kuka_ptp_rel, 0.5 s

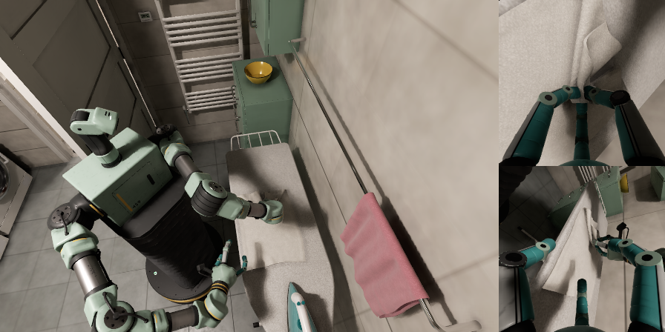R joints 92 20 -125 79 -15 60 102, 464 51 1002, -38 82 -43, 60 58 56, 90, tips 0 -53 147, 45 26 147, -46 27 147. L joints 102 -24 139 89 19 57 93, 448 324 920, -35 35 -87, -62 61 50, 5, tips 0 10 145, 6 -5 145, -11 -7 142. Torso joints 438. Camera 746 -144 2005, -38 47 -80, 81 58 -4

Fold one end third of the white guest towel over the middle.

R: PTP_REL {A1 0.02, A2 0.02, A3 0.00, A4 0.09, A5 0.02, A6 -0.08, A7 0.03}
R: GRIP(90.3)
L: PTP_REL {A1 5.31, A2 1.54, A3 1.79, A4 6.81, A5 3.33, A6 -4.83, A7 -4.58}
L: GRIP(15.6)
